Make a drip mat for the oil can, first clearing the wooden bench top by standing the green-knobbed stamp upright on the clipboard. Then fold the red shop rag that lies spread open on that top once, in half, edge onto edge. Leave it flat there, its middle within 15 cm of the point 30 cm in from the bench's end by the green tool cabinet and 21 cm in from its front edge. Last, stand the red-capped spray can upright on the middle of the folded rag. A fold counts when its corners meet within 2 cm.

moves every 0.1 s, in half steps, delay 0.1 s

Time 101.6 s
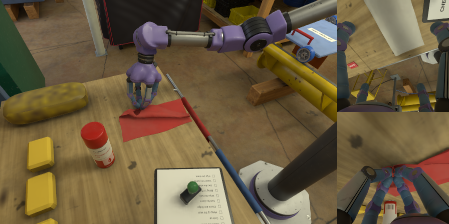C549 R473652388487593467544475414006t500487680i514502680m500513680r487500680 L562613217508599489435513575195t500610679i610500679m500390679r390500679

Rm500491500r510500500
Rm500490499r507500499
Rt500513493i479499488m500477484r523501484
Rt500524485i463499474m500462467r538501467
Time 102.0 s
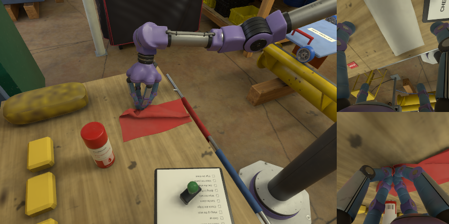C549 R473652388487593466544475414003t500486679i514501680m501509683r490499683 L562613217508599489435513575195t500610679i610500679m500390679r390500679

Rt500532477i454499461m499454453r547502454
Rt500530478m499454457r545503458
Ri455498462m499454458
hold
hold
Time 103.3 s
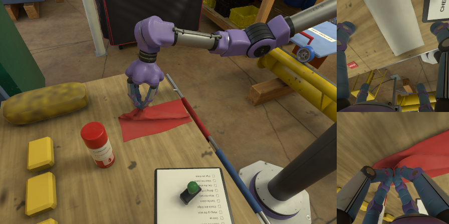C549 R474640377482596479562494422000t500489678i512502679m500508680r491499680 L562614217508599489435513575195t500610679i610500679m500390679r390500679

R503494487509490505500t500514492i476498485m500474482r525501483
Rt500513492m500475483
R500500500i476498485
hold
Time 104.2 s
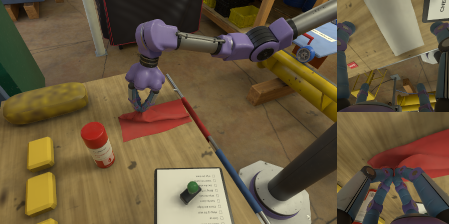C549 R475640373481597484569502428001t500488678i512502679m500509680r491499680 L562613217508599489435513575195t500610679i610500679m500390679r390500679

R501508457524474509500t500516490i473498483m500472480r528501481
R502514456524476509500i472498482m500471479r529501480
R500520459518482506500t500520487i468498478m500466475r533501475
R499526463512488504500t500523484i464498473m500462470r538502470
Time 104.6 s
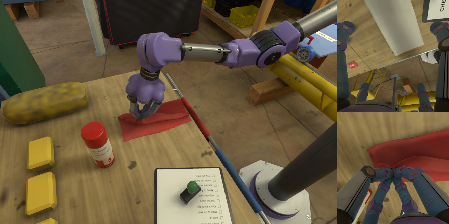C549 R475643364477597498581519445000t500488678i512502679m500508680r491498680 L562613217508599489435513575195t500610679i610500679m500390679r390500679

R497528472t500520487i468498478m500466475r534502475
R497526478t500522485i464498474m500462470r537502471
R498516486t500523484i463498473m500462469r538502470
Rt500517489i471498481m500469478r531502478
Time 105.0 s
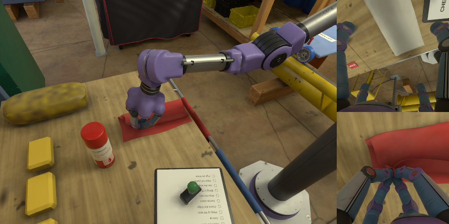C549 R474648358476597501583521448000t500489678i512502679m500508680r491498680 L562613217508599489435513575195t500610679i610500679m500390679r390500679

Rt500513492i477498486m500475483r525502484
hold
R500500500502500501500
R500500497506498502500
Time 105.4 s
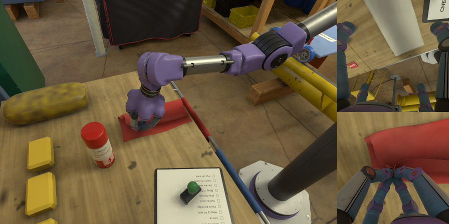C549 R474648358475597501583521448001t500488678i512502679m500508680r491498680 L562613217508599489435513575195t500610679i610500679m500390679r390500679

R499500494510498503500
R499502489516498505500
R498504486522496507500
R499506482528496510500t500516490i472498482m500471479r529502479
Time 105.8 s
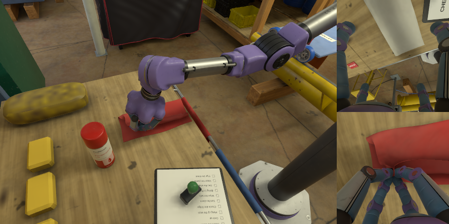C549 R474648357473596507583527451001t500488678i512502679m500508680r491498680 L562613217508599489435513575195t500610679i610500679m500390679r390500679

R499504482530496511500t500515491i474498484m500473481r527502481
R499502482527496511500t500518488i470498480m500469477r531502477
R501502486524496509500t500521486i466498475m500464472r536502473
R502502488516496505500t500524483i462498471m500460468r539502468
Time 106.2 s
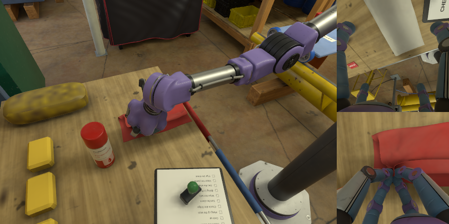C549 R473649354467591525582541460001t500488678i512502679m500508680r491498680 L562613217508599489435513575195t500610679i610500679m500390679r390500679

R499502494510498503500i462498470m500460467r540502467
Rt500519488i469498479m500467476r533502476
R500500497502500501500t500513492i477497485m500475483r525502483
hold
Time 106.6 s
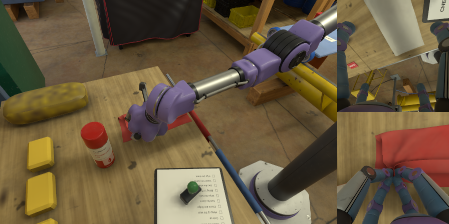C549 R473649353464587532582546465000t500488678i512503679m500508680r491498680 L562613217508599489435513575195t500610679i610500679m500390679r390500679

R500500500
hold
Ri476498485m500475483r525502483
R498500499t500508494i483498489m500483487r517502487
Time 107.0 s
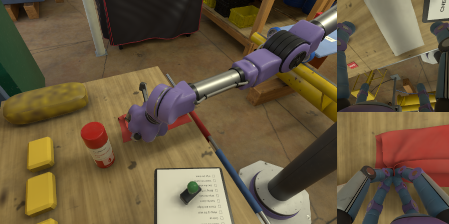C549 R473649353464587532581547465001t500488678i512502679m500508680r491498680 L562613217508599489435513575195t500610679i610500679m500390679r390500679

R497498498t500495498i500498496m500502495r499502495
R496496499t500485501i514498500m500518499r483502499
R496496499t500483502i518498501m500520500r481502500
R496498499t500486502i517499502r483501502
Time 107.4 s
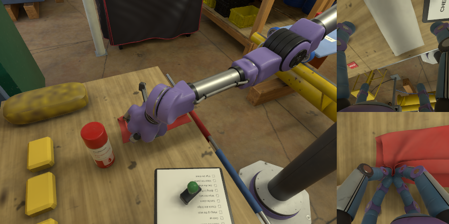C549 R472649353464587532581547465019t500478678i519501677m500517677r483500677 L562613217508599489435513575195t500610679i610500679m500390679r390500679

R496496499t500495501i508500501
R494494498
R496494499
R497484498
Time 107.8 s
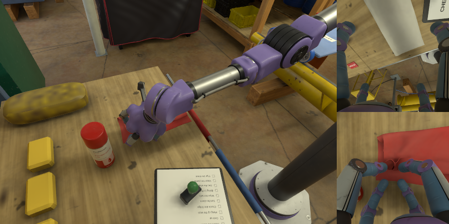C549 R472648352464587532581547465040t500470679i530500679m500529679r470500679 L562613217508599489435513575195t500610679i610500679m500390679r390500679

R500468497
R502456504494498498500
R504456514487496494500
R504460524482496494500
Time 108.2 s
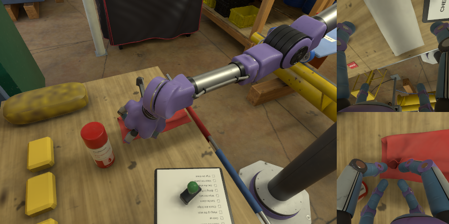C549 R472642352464588531582546465040t500470679i530500679m500529679r470500679 L562614217508599489435513575195t500610679i610500679m500390679r390500679

R505470529475496493500
R506480538469494491500
R505488542467492490500
R502492540470492489500
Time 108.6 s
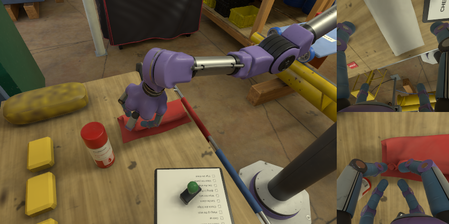C549 R473636357467593514585536461040t500470679i530500679m500529679r470500679 L562613217508599489435513575195t500610679i610500679m500390679r390500679

R502494532473494489500
R502496527478494493500
R502496520484496495500
R501500511491498495500
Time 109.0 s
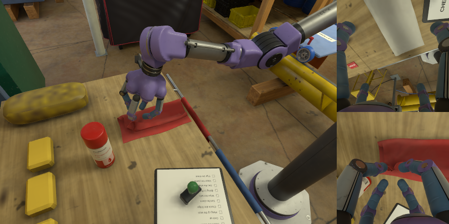C549 R474634364473596493589522460040t500470679i530500679m500529679r470500679 L562613217508599489435513575195t500610679i610500679m500390679r390500679

hold
R500500500498500499500
hold
hold
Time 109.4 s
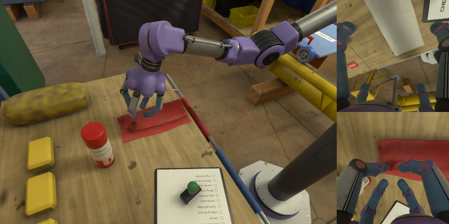C549 R474634365474596490590520460040t500470679i530500679m500529679r470500679 L562614217508599489435513575195t500610679i610500679m500390679r390500679

R506516515499500502500t500509500i492500500m500492500r509500500
R511530532499500504500t500513500i488500500m500488500r512500500
R517544546497500508500t500512500i487500500m500488500r513500500
R520548546495500509500t500505498i492500497m500493497r508500497
